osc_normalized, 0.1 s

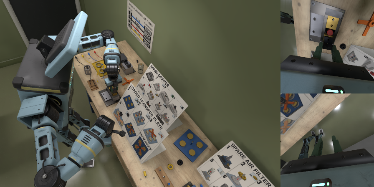R 325 -347 171, 0 0 -100, 0 -100 0, 31. L 362 78 114, 1 0 -100, 91 42 1, 29. Base. Camera 399 -783 1170, 11 61 -79, 99 -10 6

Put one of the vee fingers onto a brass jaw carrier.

[0.000, 0.000, 0.000, 0.000, 0.000, 0.000, 0.43, 0.002, 0.000, -0.009, 0.000, 0.000, 0.000, 0.98, 0.000, 0.000, 0.000]
